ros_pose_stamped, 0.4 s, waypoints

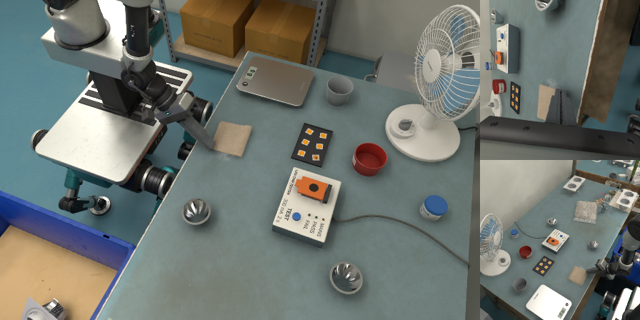R 138 434 22, 1 64 -77, -1 -77 -64, 2. Camera 702 757 890, -52 -21 -83, -37 93 -1
pose: {position: {x: 0.1377, y: 0.4338, z: 0.0218}, orientation: {x: -0.940, y: 0.004, z: -0.001, w: 0.340}}
gripper: {position: 0.0018}

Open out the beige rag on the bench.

pose: {position: {x: 0.1356, y: 0.4537, z: 0.0755}, orientation: {x: -0.980, y: 0.002, z: -0.001, w: 0.201}}
gripper: {position: 0.0000}
